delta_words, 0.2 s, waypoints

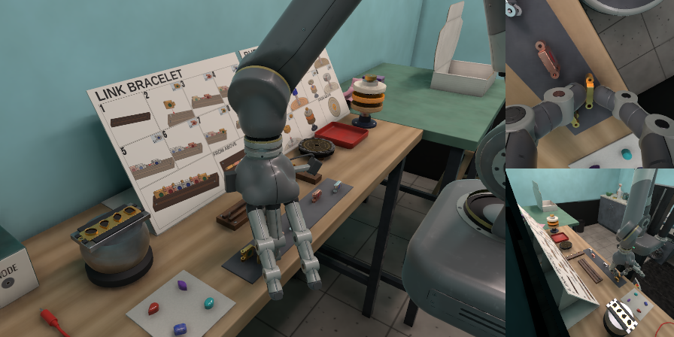R 22 439 518, 4 99 -10, 31 -11 -94, 6, tips 0 -16 176, 30 125 157, 0 14 178, -30 125 157. Camera 473, 0 48 88, 100 0 0

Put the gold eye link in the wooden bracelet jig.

R close 6t500501500i500499501m500498500r500500501
